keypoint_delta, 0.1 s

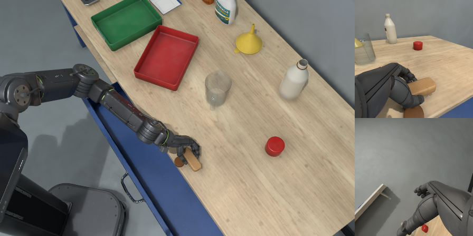R -85 815 50, 38 -11 92, 93 0 -38, 81, tips 13 -10 103, 18 89 104, 3 89 105, -11 90 102, -24 88 86. L 14 1229 418, 31 78 -55, -85 -3 -52, 31, tips 13 -16 104, 17 -60 105, 3 -59 105, -11 -56 102, -23 -69 92. Camera 2159, -3 90 43, 100 3 0

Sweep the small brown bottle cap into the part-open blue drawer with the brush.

R500500500 L479500486512499508487499492t501476493i500514496m500506499r500504499l500500500
